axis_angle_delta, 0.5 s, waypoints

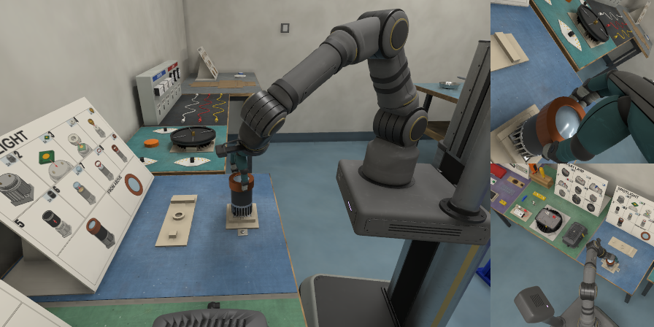R 461 187 933, 0 0 -100, 42 -91 0, 53, tips 13 6 105, 18 71 106, 4 72 105. Base. Camera 377 730 1256, 12 -88 -45, -99 -13 0

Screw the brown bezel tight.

position: -0.1 -0.1 -0.1; rotation: 0.00 0.00 -1.00 53.9; gripper: 3.8; thumb: 0.1 1.0 0.0; index: -0.1 -0.5 0.0; middle: 0.0 -0.5 -0.1
base: 0.0 0.0 0.0
